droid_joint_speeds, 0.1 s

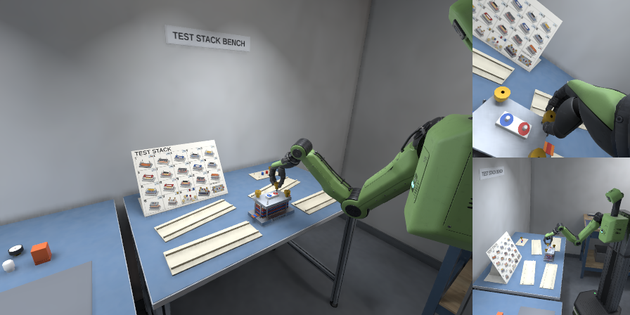R joints 25 17 111 -102 26, 555 -284 127, 2 -1 -100, 88 -47 2, 20, tips 15 30 124, 24 65 125, 6 65 125, -10 43 55. Torso joints 699. Base. Camera 228 569 559, 51 -79 -32, -84 -54 1

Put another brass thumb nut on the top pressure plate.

[-0.03, -0.01, -0.03, 0.05, 0.01, 0.95, 0.000, 0.000, 0.000, 0.000, 0.000, 0.000, 0.000, 0.000, 0.000, 0.000, 0.000, 0.000, 0.000, 0.000, 0.000, 0.00]
